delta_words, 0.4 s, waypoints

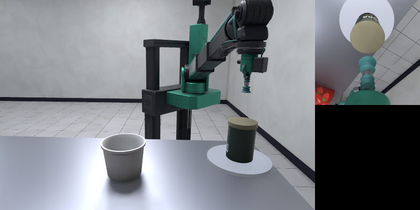R 233 101 549, 0 100 0, 74 0 67, 40. Camera 299, 0 24 97, 100 0 0

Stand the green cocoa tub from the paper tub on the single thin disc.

R up 20 tipaway 0
